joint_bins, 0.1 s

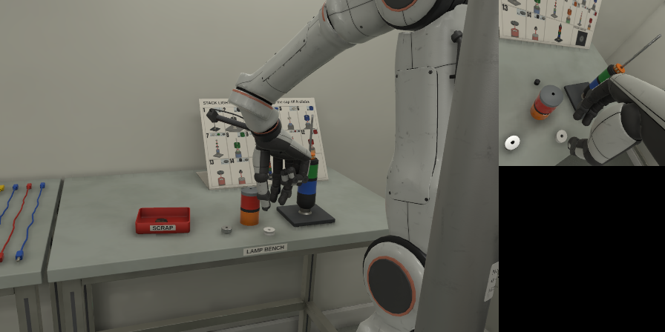R joints 4 1 119 -60 60 75, 547 -146 93, 0 1 -100, 35 -94 -1, 33, tips 21 39 176, 34 94 178, 9 94 178, -14 57 94, -30 55 85. Torso joints 389. Camera -215 487 461, 77 -57 -28, -58 -81 4

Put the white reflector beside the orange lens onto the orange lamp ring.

128 130 129 127 125 132 63 128 128 128 128 128 128 128 128 128 128 128 128 128 128 128 128
